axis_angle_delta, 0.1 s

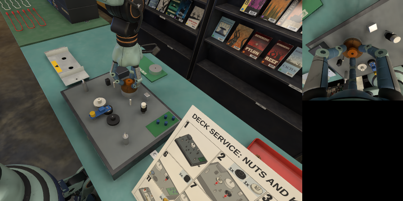R 398 66 907, 0 0 -100, -87 -49 0, 36, tips 0 -26 147, 22 13 147, -22 13 147. Base. Camera 138 -286 1295, 49 45 -75, 72 -69 6

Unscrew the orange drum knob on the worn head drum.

position: 0.0 0.0 0.0; gripper: 2.7; thumb: 0.0 0.5 0.0; index: -0.4 -0.3 0.0; middle: 0.4 -0.2 0.0
base: 0.0 0.0 0.0
